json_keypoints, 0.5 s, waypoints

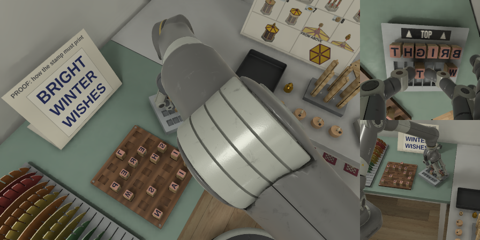R 692 11 49, -1 -7 -100, -8 -99 7, 13, tips 0 -20 175, 30 95 177, 0 17 177, -30 103 174. Camera 310 263 749, 40 -28 -87, -51 -86 5
{"arm": {"points": [692.7, 19.2, 168.9, 693.2, 27.8, 48.1, 690.4, -5.4, 50.3], "thumb": [0.0, -19.8, 174.8], "index": [30.3, 94.8, 176.6], "middle": [0.0, 16.9, 177.3], "ring": [-30.3, 102.8, 173.6]}}

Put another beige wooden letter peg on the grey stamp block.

{"arm": {"points": [692.8, 18.0, 188.6, 693.6, 30.7, 67.5, 690.1, -10.8, 70.3], "thumb": [0.0, -23.4, 174.9], "index": [30.3, 105.3, 170.6], "middle": [0.0, 20.9, 177.4], "ring": [-30.3, 107.1, 170.7]}}
